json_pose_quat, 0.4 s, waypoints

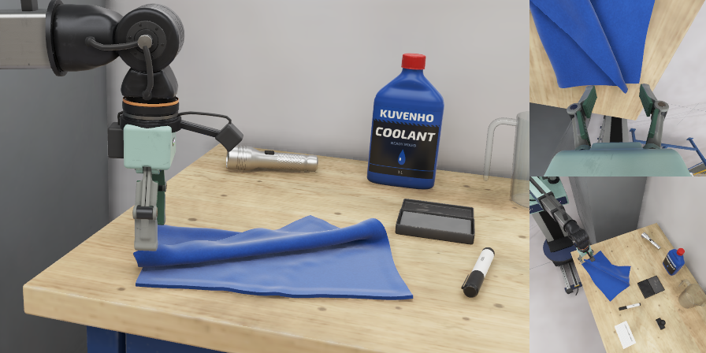R 696 183 56, 0 0 -100, 28 -96 0, 70. Camera 1025 -560 381, -24 92 -30, 96 26 5
{"arm": {"position": [0.696, 0.183, 0.056], "rotation": [0.001, -0.990, -0.143, 0.000], "gripper": 0.070}}

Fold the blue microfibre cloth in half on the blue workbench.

{"arm": {"position": [0.778, 0.309, 0.079], "rotation": [-0.001, -0.931, -0.364, 0.001]}}
